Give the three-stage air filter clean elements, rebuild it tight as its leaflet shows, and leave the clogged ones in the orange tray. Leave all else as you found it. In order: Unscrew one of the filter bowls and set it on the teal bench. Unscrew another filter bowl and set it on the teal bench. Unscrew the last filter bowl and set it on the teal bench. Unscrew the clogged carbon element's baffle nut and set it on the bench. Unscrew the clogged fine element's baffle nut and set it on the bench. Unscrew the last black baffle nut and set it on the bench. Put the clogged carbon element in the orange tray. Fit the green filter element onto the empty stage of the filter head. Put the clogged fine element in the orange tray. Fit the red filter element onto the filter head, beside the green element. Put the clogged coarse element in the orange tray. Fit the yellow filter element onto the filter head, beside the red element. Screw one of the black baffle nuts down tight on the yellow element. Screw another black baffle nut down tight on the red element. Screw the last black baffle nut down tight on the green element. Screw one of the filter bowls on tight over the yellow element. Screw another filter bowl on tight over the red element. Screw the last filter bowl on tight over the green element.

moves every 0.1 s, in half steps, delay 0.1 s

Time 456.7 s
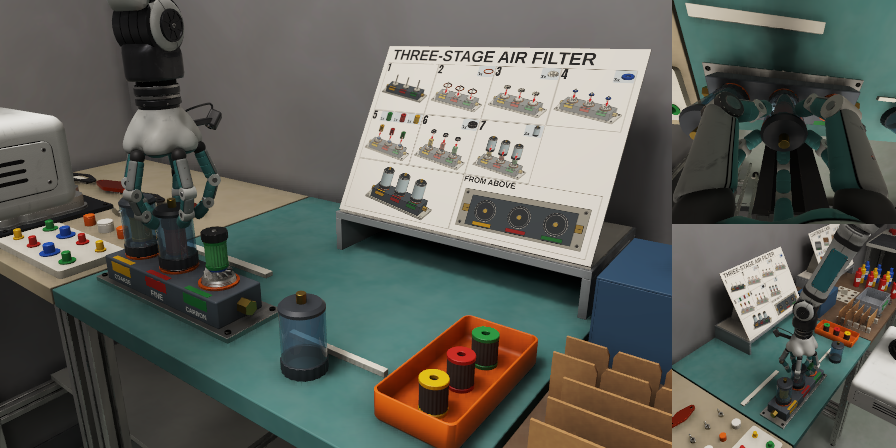C519 R434564450500600499513499401054t500463646i533489646m520528646r479527646l466488646e414411408

R500500498502398500500t500501500i501500500
R501498496500398500500
R501498496500398500500
R500500498500398500500
R500500498500398500500t500499500i501500500m501502500r499502500
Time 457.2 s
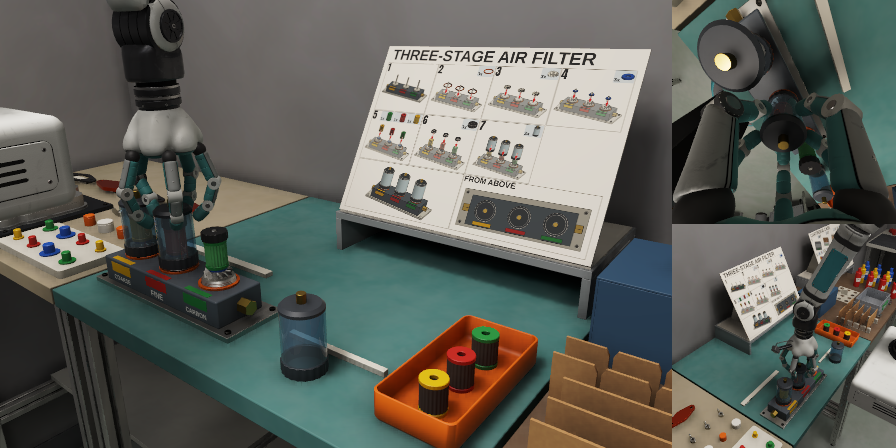C519 R435564450500600500589500455055t500464646i534489646m520528646r479528646l465488646e414411408

R501498496500398500500i502500500m502503500l499500500
R501498496500398500500t500498500r499502500
R501500496500398500500r499502500
R500500498500398500500i501500500l499500500
R500498498500398500500
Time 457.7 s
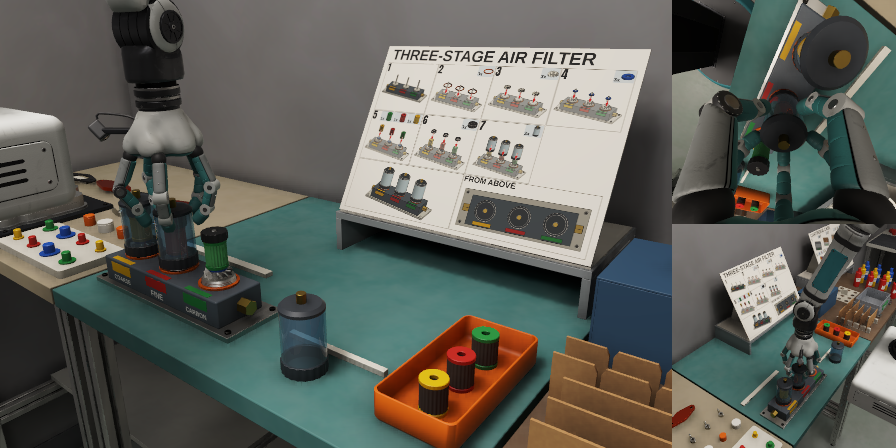C519 R435564450500600500587500548060t500462646i535489646m522531646r478530646l464488646e414411408

R500498498500398500500
R501500496498398500500
R501500496498398500500
R500498498500398500500
R500498498500398500500
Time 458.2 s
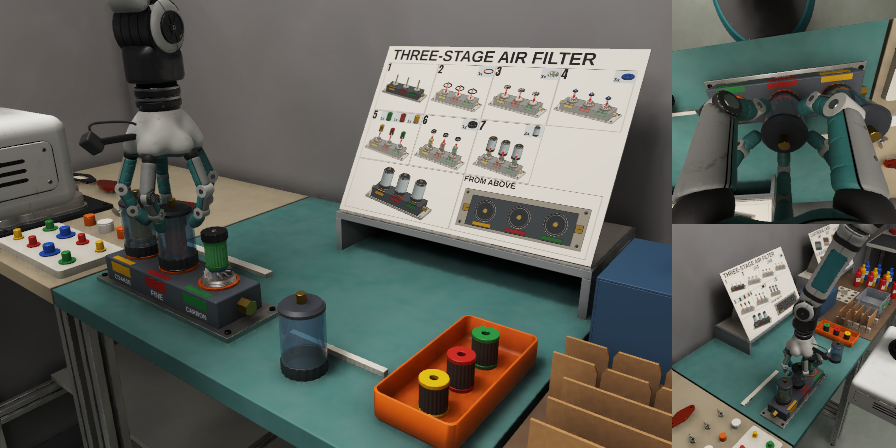C519 R435565450500600500509500600060t500462646i536488646m522531646r477531646l464488646e414411408

R499500496500398500500
R499500496500398500500
R500498498500398500500
R500498498500398500500
R500498498500402500500
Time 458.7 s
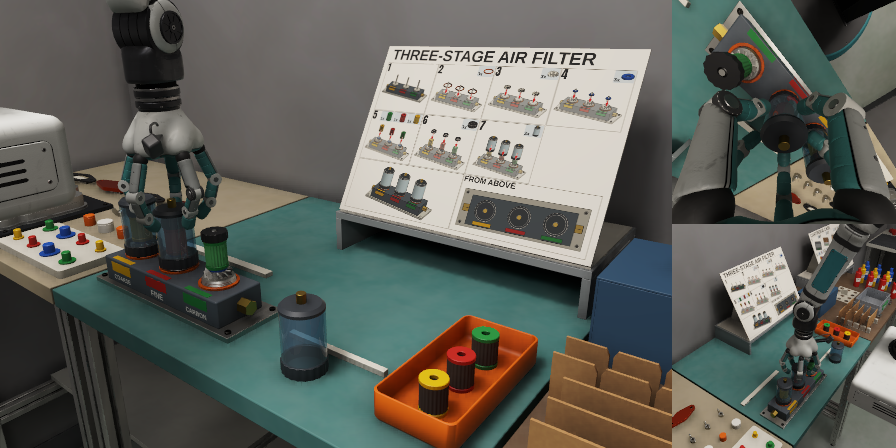C519 R434565450500600500423500563060t500462646i536488646m522531646r477531646l464488646e414411408

R501500496500436500500
hold
hold
R500498498500500500500
Rr501499500l501500500
R501498496500504500500t500503500i496501500m498497500r503497500l504502500
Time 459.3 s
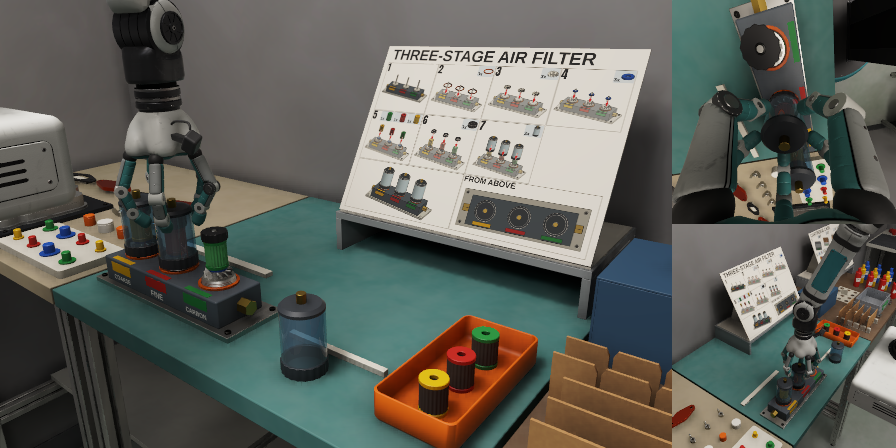C519 R434565450500600500405500530060t500462646i536488646m522531646r477531646l464488646e414411408

R501498496500508500500t500507500m496494500r505494500
R500498498500508500500t500508500m498497500r503496500l504502500
R500498498500510500500t500503500i496501500m498497500r502496500l504501500
R500498498500522500500t500498500m500501500r499500500l504501500
R500500498502536500500t500501500i501500500m499500500r500499500l502500500
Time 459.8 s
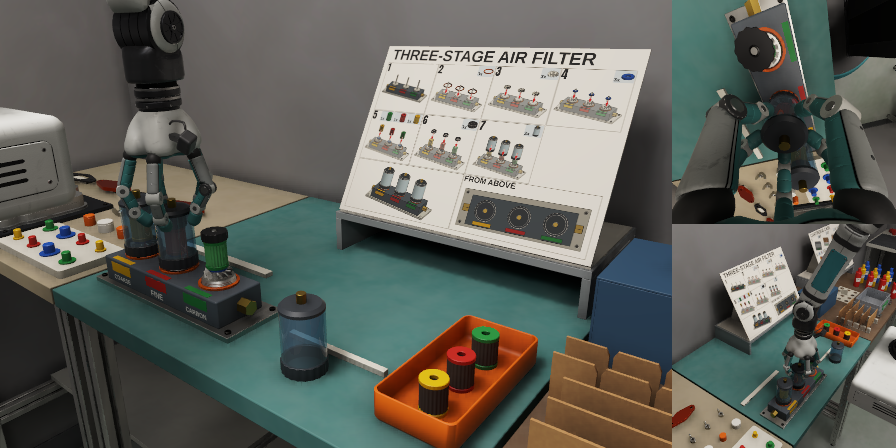C519 R434565450500600499408501538052t500467647i532489646m521528647r480528647l468490647e414411408

R501500496502562500500t500507498i493503497m494493497r505492497l507502497
R501498496500590500500t500513495i484506493m489486493r511485493l516505493
R500498498500602500500t500517493i477508490m486480490r514480489l522507489
R500498498500604500500i479508490
R500498498500604500500m487482490l521506490
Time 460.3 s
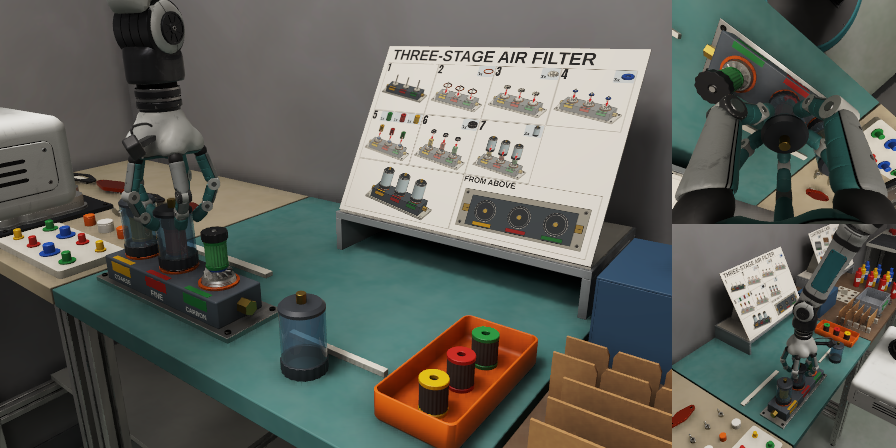C519 R435565450500600500457500590048t500468646i531489646m519526646r481525646l470491646e415411408

R500498498500604500500
R500498498502604500500
R500498498502604500500
R500498498500604500500
R500498498500604500500
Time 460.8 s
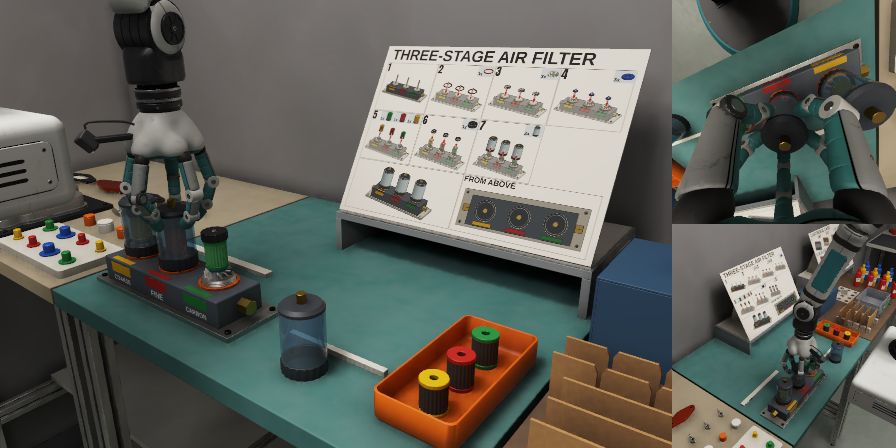C519 R435565449500600500552500585048t500468646i531489646m519526646r481525646l470491646e415411409

R500498498500604498500
R500498498500604498500
R500498498502604500500
R500498498502604500500
R502498499500604500500
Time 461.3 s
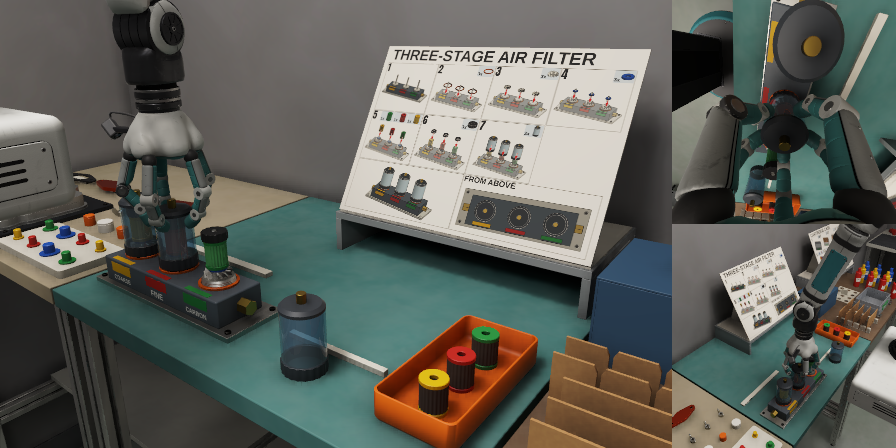C519 R434565449500600500600500503048t500468646i531489646m519526646r481525646l470491646e415411409

R502498499500604500500
R502498499500604498500
R502498499500604498500
R502498499500604500500
R502498499500604500500
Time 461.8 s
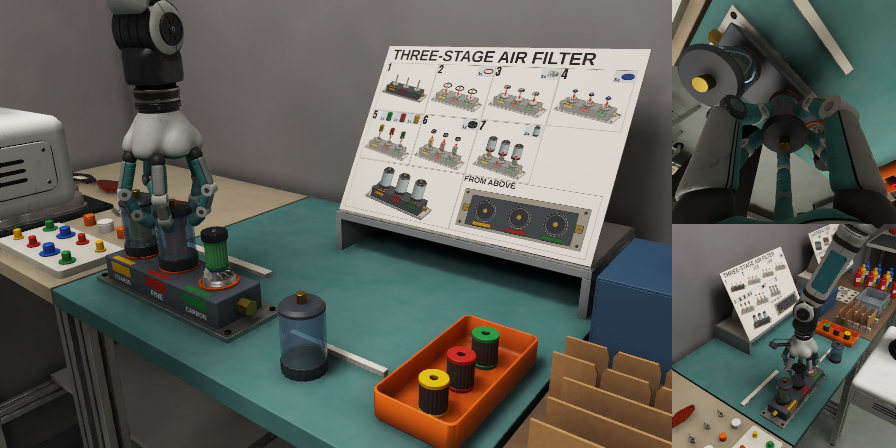C519 R434565450500600500558500418048t500468646i531489646m519526646r481525646l470491646e415411409

R502498499500604500500
R502498499500598500500t500516493i480508491m489481490r514483489
R503498497500564498500
R503496497500524498500
hold
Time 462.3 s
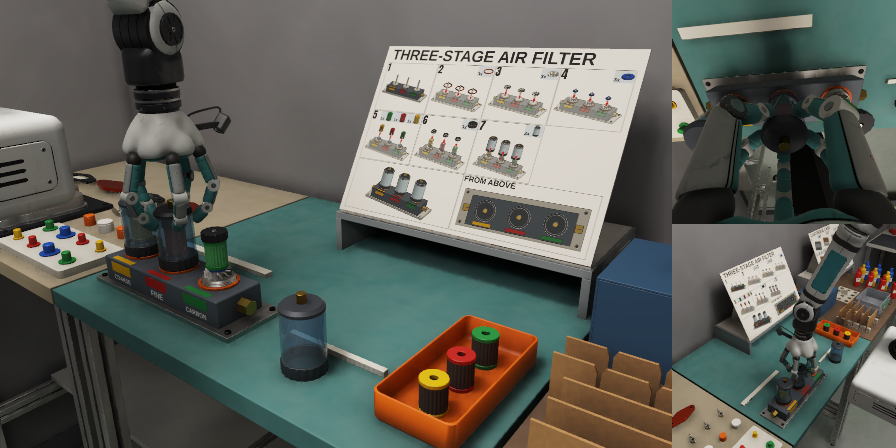C519 R434565450500600500484500401048t500468646i531489646m519526646r481525646l470491646e415411409

hold
R500498498500500500500
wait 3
R500498498500500500500
Ri480509491l520505491
hold
hold
R503498497500496500500t500512495i484507493m491486493r510486493l515504493
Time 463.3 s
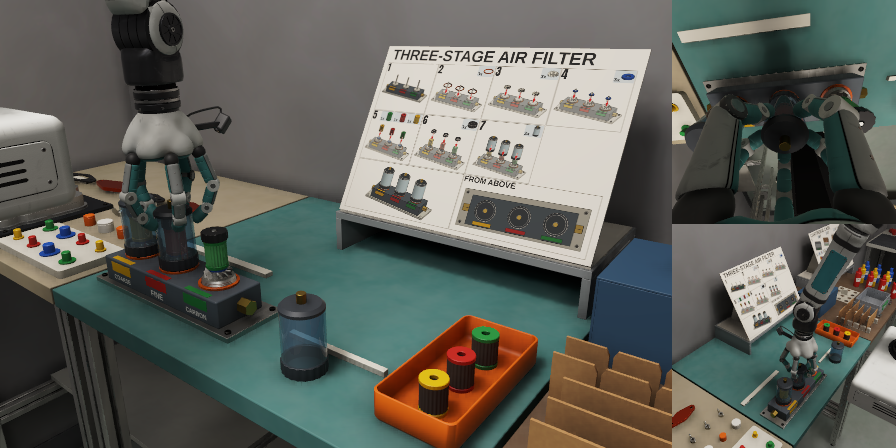C519 R434565450500600500483500402048t500469646i531489646m520526646r482526646l471491646e415411409

R503498497500494500500t500504498i494502498m497495498r504495498l505501498
R503496497500494500500t500499500i500499500m501500500r501500500l500501500
R503498497500494500500i501499500m501500500r500501500l500501500
R503498497500492500500m501500500l500500499
R500498498500486500500t500499500i501500500m501500500r501501500
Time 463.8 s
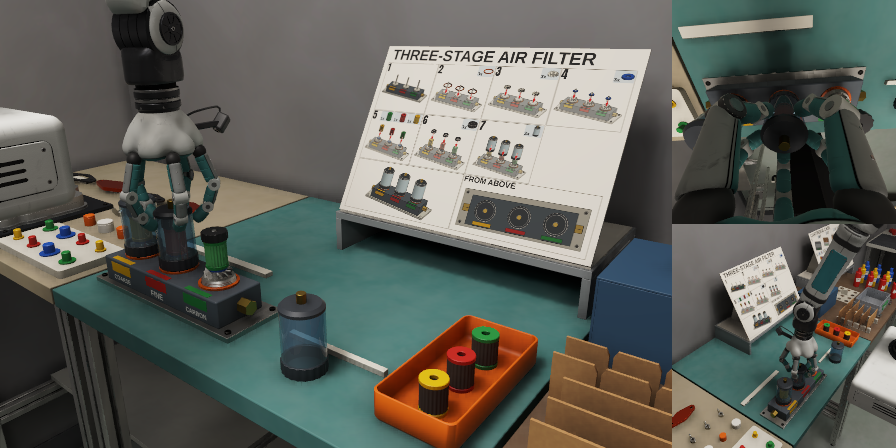C519 R434565450500600500487500401052t500467646i532488646m520528646r480527647l468490646e415411409

R500498498500452500500t500497500i503499500m502502500r500502500l498500500
R501498496500416500500t500496500m503503500r499503499l497500500
R501498496500400500500t500498500m502502500r499503499
R501500496500398500500t500499500i501500500m501500500l498499500
R500500498500398500500t500499500m499500500r499501500l498499500
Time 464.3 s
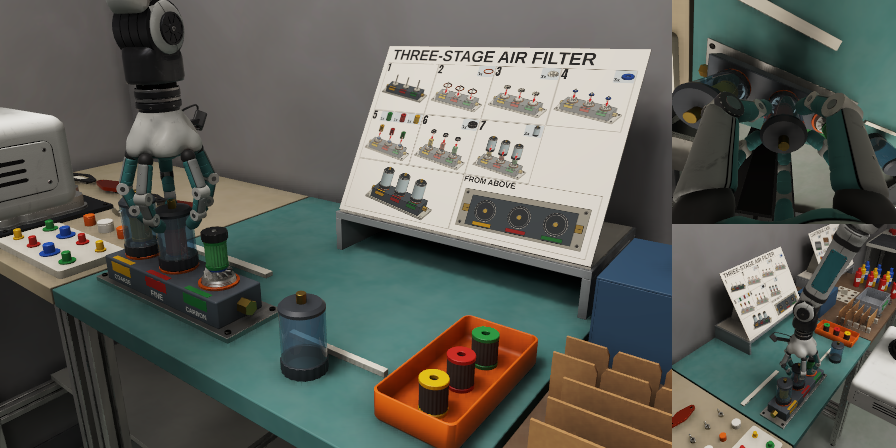C519 R435565450500600500541500409058t500463646i535487646m523531646r479530646l466490646e415411408

R500498498500398500500i501501500m500501500
R501498496500398500500t500499500m500501500
R499498496500400500500
R500498498500400500500i501500500l500499500
R500498498500398500500
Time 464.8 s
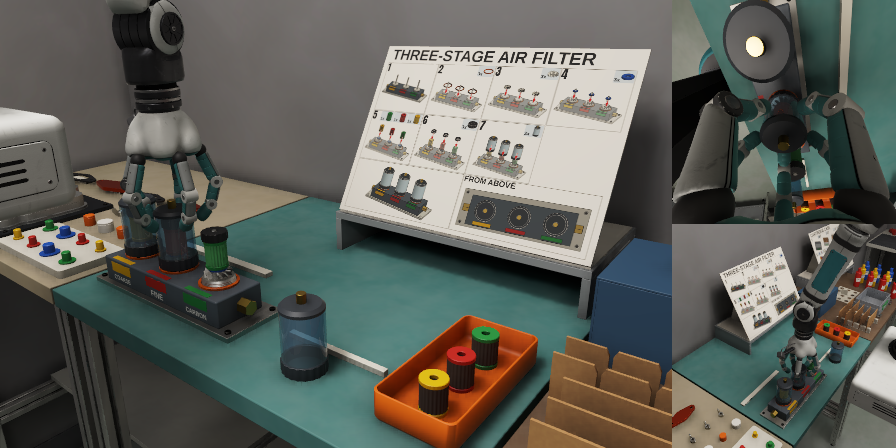C519 R434565450500600500598500482060t500462646i536488646m523531646r478531646l464489646e415411409

R501500496500398500500
R501498496500398500500
R500498498498398500500
R500498498498398500500
R501500496500398500500
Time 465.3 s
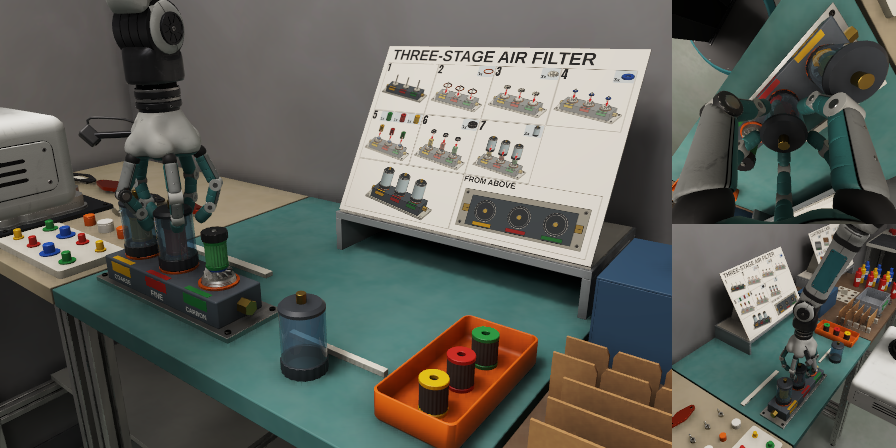C519 R434565450500600500570500571060t500462646i536488646m523531646r478531646l464488646e415411409

R501498496500398502500
R500498498500398500500
R500498498500400500500
R499498496500400500500
R501498496500398500500
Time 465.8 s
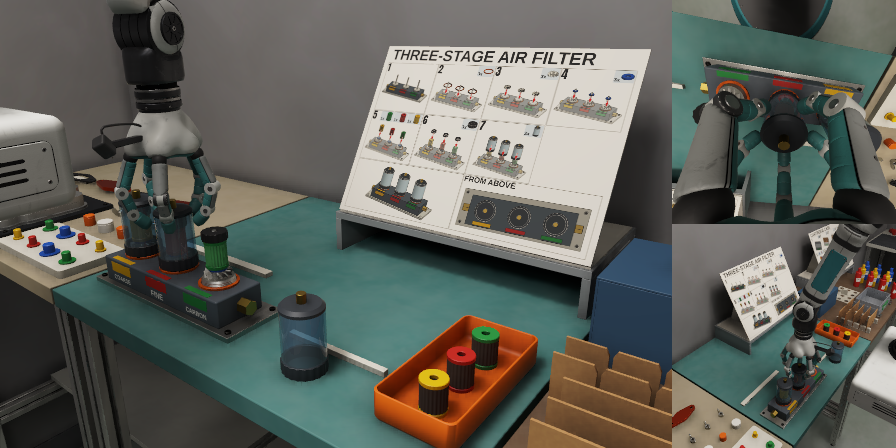C519 R434565450500600500481500598060t500462646i536488646m523531646r478531646l464488646e415411409

R500500498500398500500
R500500498500398500500
R500498498500398500500
R501498496500402500500
R501498496500434500500
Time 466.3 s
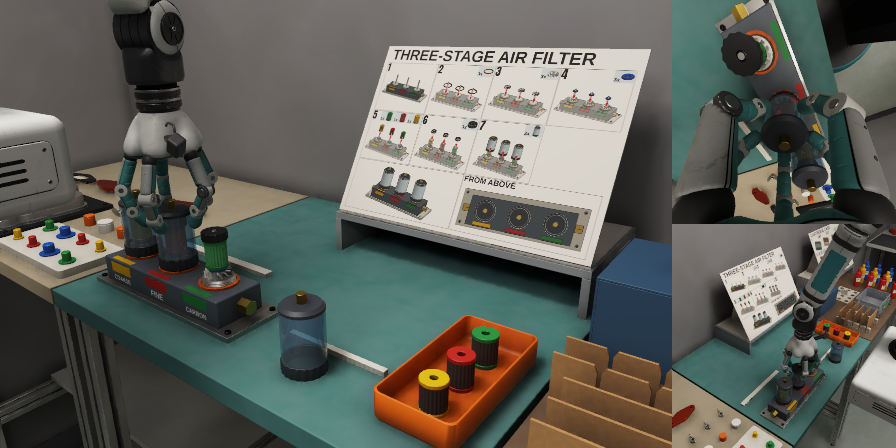C519 R434565450500600500408500540060t500462646i536488646m523531646r478531646l464488646e415411409

R501498496500474500500
hold
hold
R500498498500504500500t500502500i498501500m499498500r501499500l501501500
R500498498500506500500t500504500i495502500m497496500r503496500l505502500
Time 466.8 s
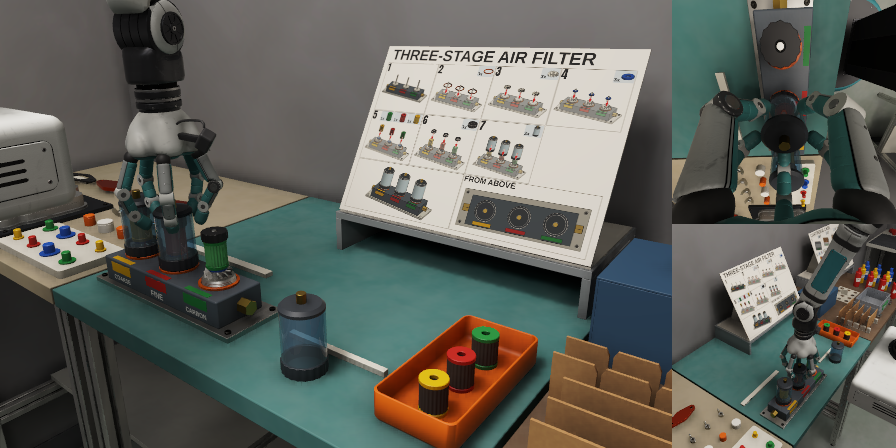C519 R435565450500600500401500511060t500462646i536488646m523531646r478531646l464488646e415411409

R500500498500508500500t500504500i496501500r502497500
R501500496500512500500t500504500i496501500m497496500r502497500
R501498496502524500500t500504500i501500500m497496500r502497500l504501500
R500498498502538500500t500502500i501500500m500501500r500499500l499500500
R500498498500566500500t500505498i492503497m495493497r504494497l508502497
